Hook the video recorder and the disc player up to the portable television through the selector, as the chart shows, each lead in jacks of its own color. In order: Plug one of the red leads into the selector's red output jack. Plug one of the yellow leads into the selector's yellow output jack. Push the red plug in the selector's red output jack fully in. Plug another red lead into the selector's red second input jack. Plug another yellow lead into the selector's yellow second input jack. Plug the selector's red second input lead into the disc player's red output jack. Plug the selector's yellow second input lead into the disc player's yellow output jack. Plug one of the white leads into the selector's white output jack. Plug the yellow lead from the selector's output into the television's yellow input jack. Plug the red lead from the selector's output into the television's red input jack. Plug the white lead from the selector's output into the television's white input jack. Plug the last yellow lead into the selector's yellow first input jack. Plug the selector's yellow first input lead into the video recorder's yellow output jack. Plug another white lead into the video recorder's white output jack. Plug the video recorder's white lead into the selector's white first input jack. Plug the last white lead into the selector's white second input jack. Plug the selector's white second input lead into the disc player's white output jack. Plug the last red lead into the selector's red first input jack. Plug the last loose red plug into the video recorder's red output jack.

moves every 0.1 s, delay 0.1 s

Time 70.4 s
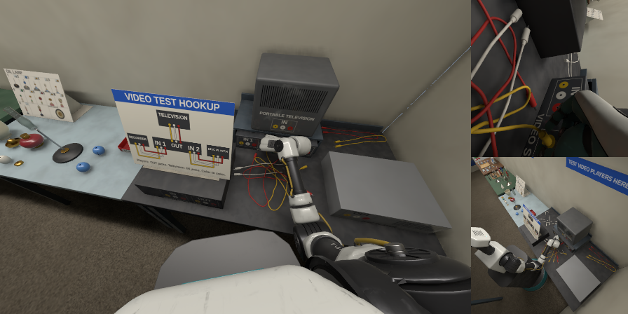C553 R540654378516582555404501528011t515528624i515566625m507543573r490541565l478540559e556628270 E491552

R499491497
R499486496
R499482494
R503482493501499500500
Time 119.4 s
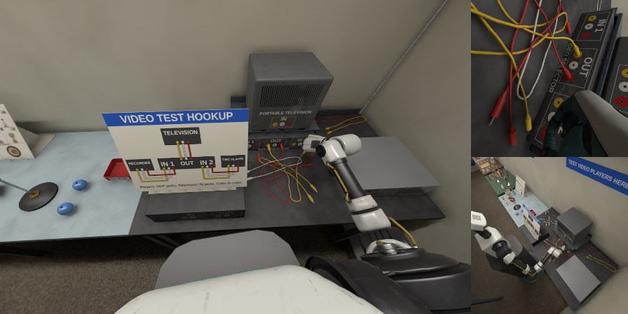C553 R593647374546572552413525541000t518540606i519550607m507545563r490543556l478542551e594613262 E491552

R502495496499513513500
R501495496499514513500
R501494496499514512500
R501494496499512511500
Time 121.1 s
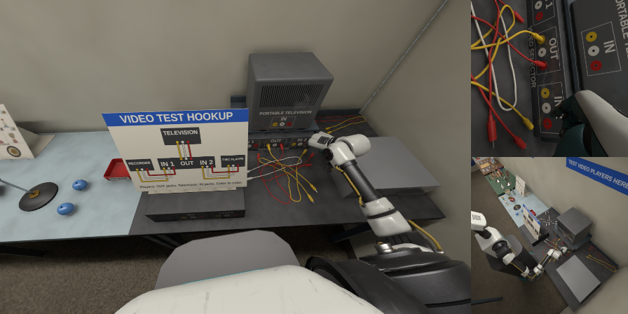C553 R594645370535587535429501570055t515500626i514597626m506543571r490541561l479540554e600608258 E491552

Rt500492498m500500503r500499503l500500502
Rr500499503l500500502
Rr500500502
hold
Rt500502501i500499500
R499500500t500512501i500489500
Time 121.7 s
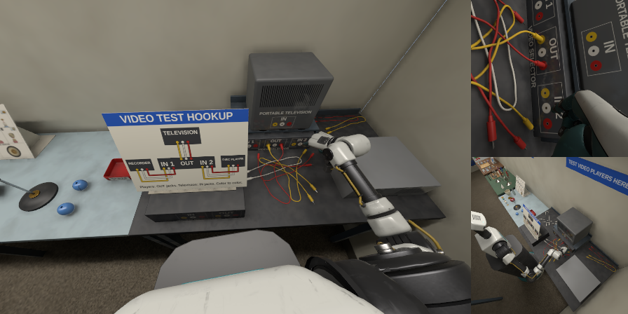C553 R594645370535587535429501570070t515488623i515601625m506544574r490540566l479540559e600608258 E491552

R500503501
R502506503t500513500i500493499
R503508504t500511500i500491499
R503510505t500513500i500488500
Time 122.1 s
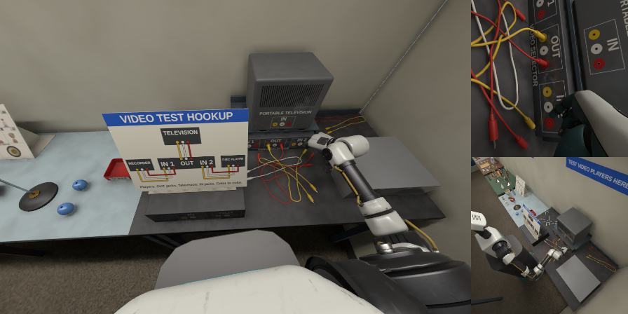C553 R595647371535587535429501570049t515502624i515589625m506544574r490540566l479540559e599609259 E491552

R503511505t500513500i500488500
R503511505t500511500i500488500
R503510504t500510500i500488500
R503507504t500509500i500490500
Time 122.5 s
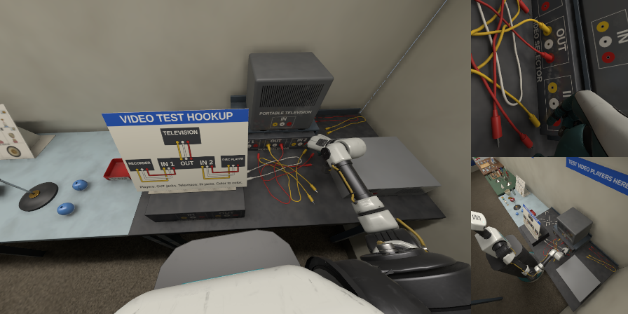C553 R596652373535587535429501570026t515518624i515573625m506543574r490540566l479540559e596611261 E491552

R502504503500499500500t500509500i500495500
R500502501t500501500i500497500
Rt500499500
Rt500502499i500497499
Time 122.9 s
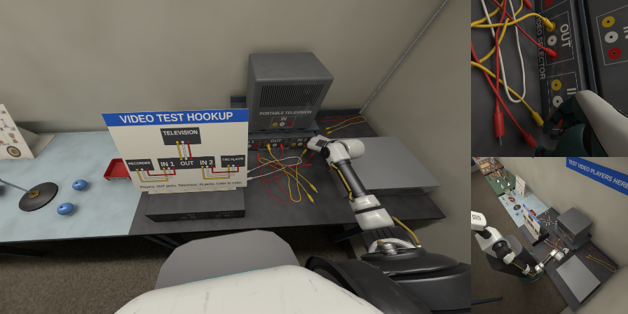C553 R597654374535587535428501569015t515525624i516566626m506543574r490540566l479540559e595612262 E491552

Rt500508498i500493498m500500498r500501499l500500499
Rt500502500i499500500m501500500r500501500l500499500
Rt500502500i500498500m500500499
Rt500497501i500503501m500500501r500500501
R500499499t500501500i500499500
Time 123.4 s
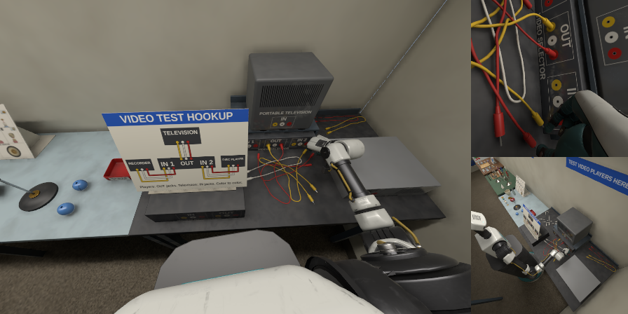C553 R597654374535587535428501569010t515528624i516562625m506543573r490541566l479539559e595612262 E491552

R502502500500499500500i499502500
R504505500500498500500t500501500
R505508501500497500500
R504511501500497500500
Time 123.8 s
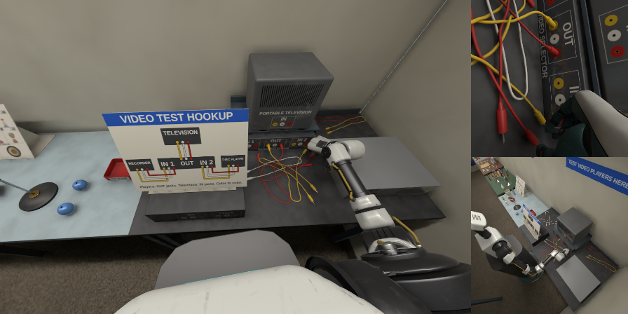C553 R599656375534587536427500568010t515529624i515564625m506543574r490540566l479539559e595612263 E491552

R503513501500497500500
R501513500
R500509499
R499505499
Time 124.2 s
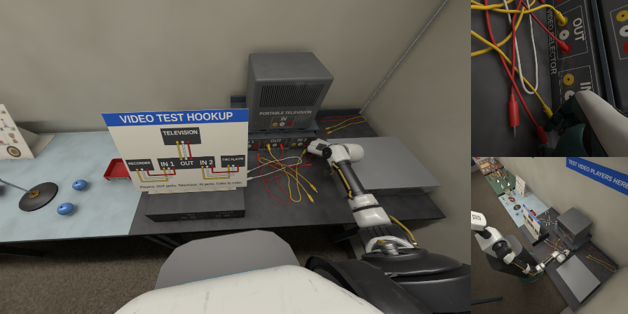C553 R600662375533587537425501566010t515529624i515564625m506544574r490540566l479539559e593612264 E491552

hold
hold
Rt500501500
Rt501505499i501495499m500500498r500500498l500501499
Rt501510498i501491498m500500497r500500497l501500497
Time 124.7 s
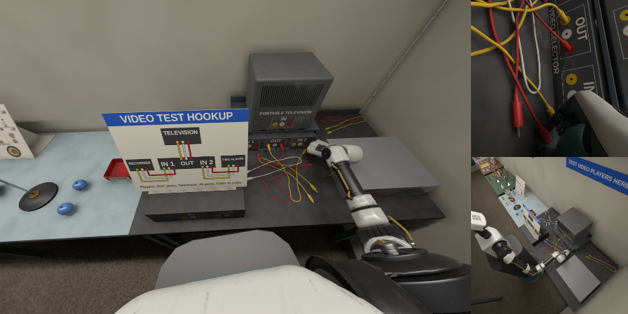C553 R600662375533587537425501566010t515529624i515564625m506544574r490540566l479539559e593613264 E491552

Rt501508498m500500497r500500497l501501497
Rt500503499i500497499m500500497r500500497
Rt500496501i500503501m500500497r500500497l500500498
Rt500499500i500500501m500500497r500501498l500501498
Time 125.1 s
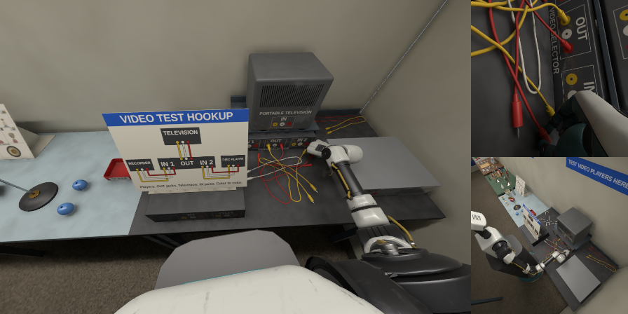C553 R600663375533587537425500566002t515534623i516559624m507544570r490540562l479540556e593613264 E491552

Rt500502500i500499500m500500497r500501498
Rt500504499i500497499l500501499
Rm500500498r500501498l500500499
hold
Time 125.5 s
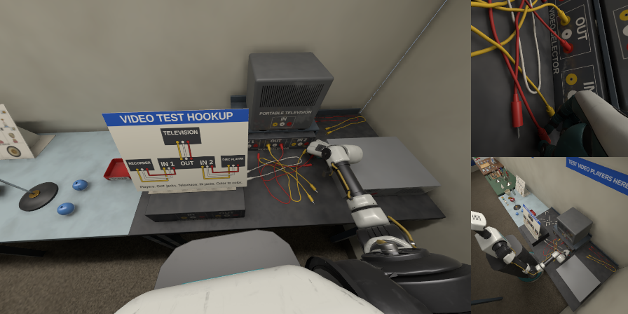C553 R600663375533587537425500566002t515534623i516559624m507544567r490541560l479541554e593613264 E491552

Rl500500499
R500498499
hold
hold
Rt500500501i500499500
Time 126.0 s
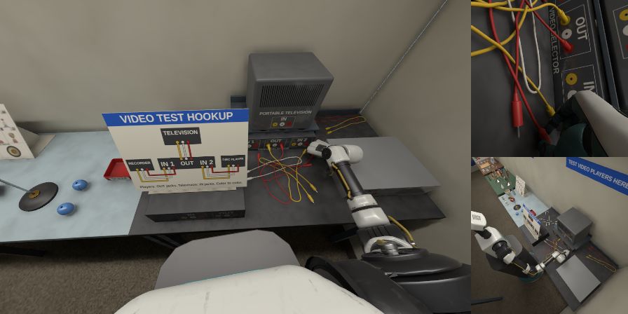C553 R600662375533587537425501566002t515535623i516559624m507544566r490542558l478541553e593613264 E491552

Rm500500501r499500501l500500501
hold
Rt500502500m500500502
R499499500i500498500r500499501l501499501
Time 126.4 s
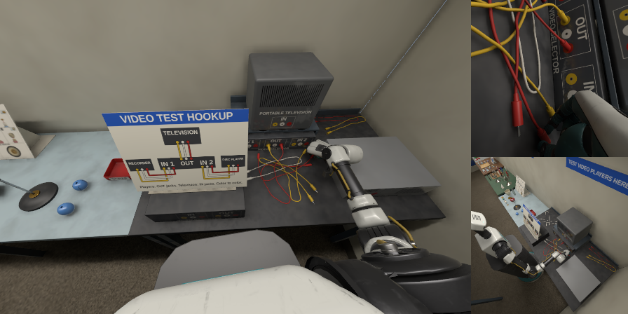C553 R600662375533587537425501566003t515534624i516559625m507544566r490542559l478541554e593613264 E491552

Rt500503499
Ri500497499
Rt501503499
hold
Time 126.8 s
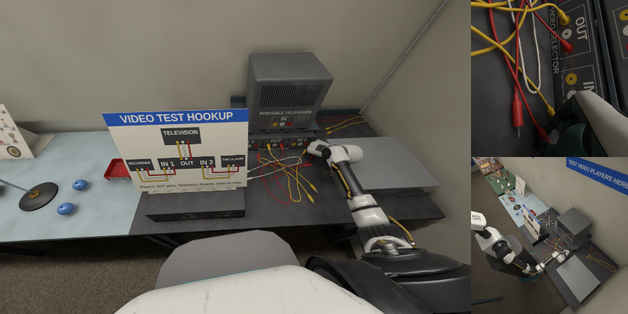C553 R600662375533587537425501566002t515535624i516559625m507544568r490541560l479540555e593613264 E491552

hold
R499498499
hold
hold
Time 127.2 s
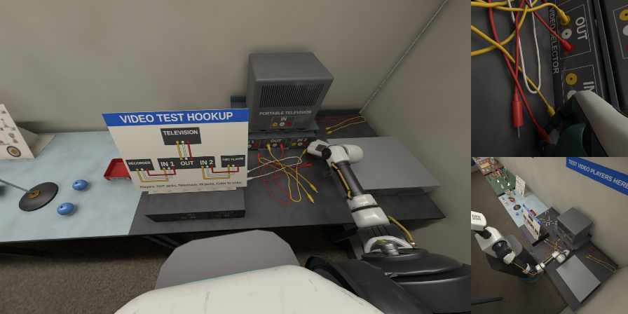C553 R600662375533587537425501566002t515535624i516559625m507544568r490541560l479540555e593613264 E491552

R499497500
R499495500
R499494500
hold
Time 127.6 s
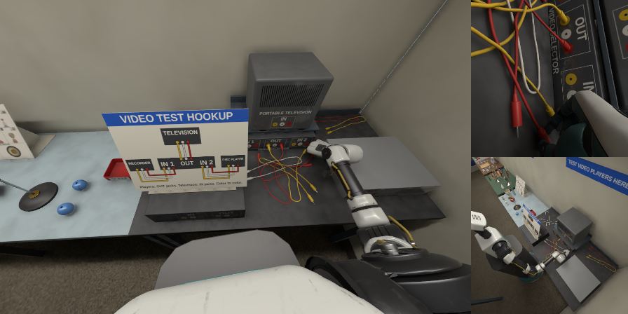C553 R600662375533587537425501566002t515535624i516559625m507544568r490541560l479540555e593613264 E491552

hold
R499498499
hold
hold
R499491499500498500500
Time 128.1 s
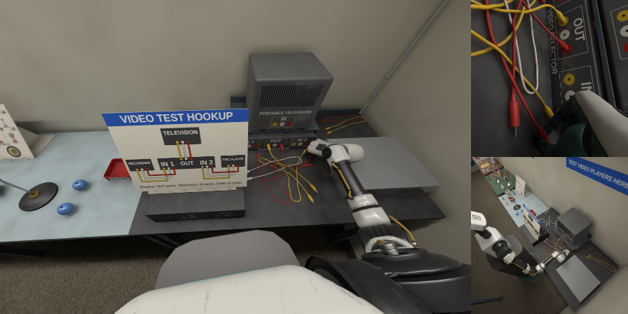C553 R600661375533587537425501566002t515535624i516559625m507544568r490541560l479540555e593613264 E491552

R499484499500496499500
R498484499500491498500
R496489498500487498500
R495493498500484498500
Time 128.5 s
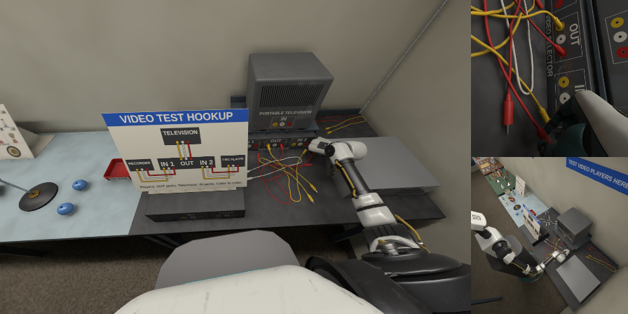C553 R600657375532587538421502561002t516535624i516559625m507544568r490541560l479540555e596610264 E491552

R494494499501482498500
R494496500500482498500
R494496499500482497500
R495496499500481497500
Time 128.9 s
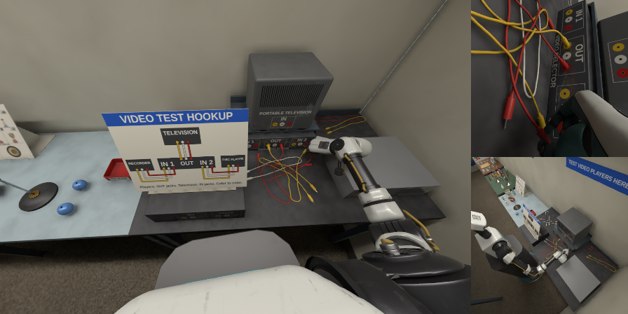C553 R597656375524586546409504541002t516535624i516559625m507544568r490541560l479540555e598607266 E491552

R495496499500481497500t499503499i500498500
R495496500500481498500
R494496500500482498500
R495496500500484498500i501496499
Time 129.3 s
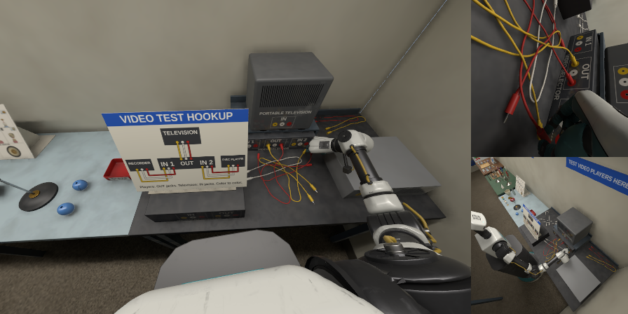C553 R595655375515585551402508517002t515535624i516559625m507544568r490541560l479540555e598605271 E491552

R496496502500487498500
R497497506500491498500
R497497509500494499500
R498498506
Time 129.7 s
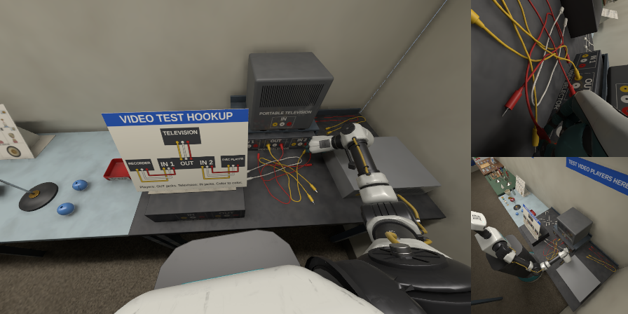C553 R594654376508584553401510498001t515535623i516559625m507544568r490541560l479540555e595604278 E491552

hold
hold
hold
hold
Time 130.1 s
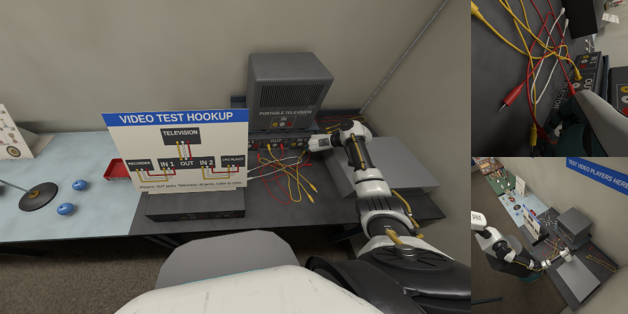C553 R593654378507584553401511495001t515535623i516559625m507544568r490541560l479540555e593604280 E491552

hold
R499497499
hold
hold
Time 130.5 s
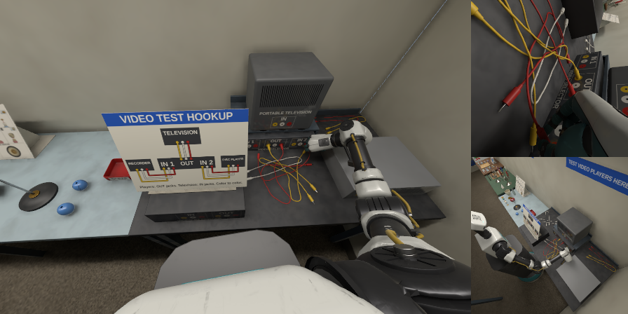C553 R593654378507584553401511496001t515535623i516559625m507544568r490541560l479540555e593604280 E491552

hold
hold
hold
hold
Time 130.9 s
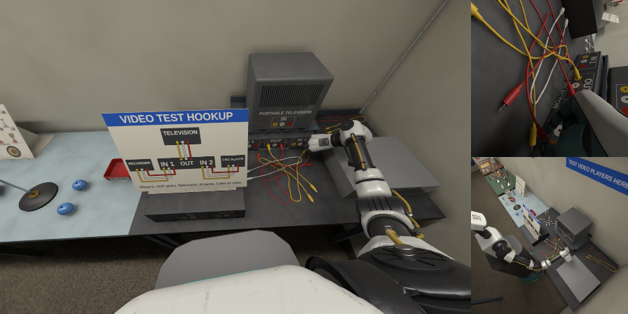C553 R593654378507584553401511496001t515535623i516559625m507544568r490541560l479540555e593604280 E491552

hold
hold
R499497501
R498496503
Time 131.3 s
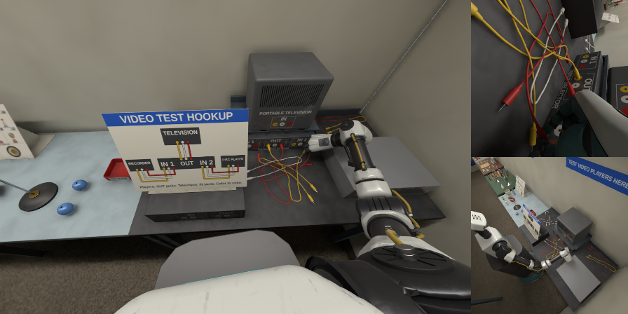C553 R594654378507584553401511496001t515535623i516559625m507544568r490541560l479540555e593604280 E491552

R497496505
R497496504
R498496503
R499497502
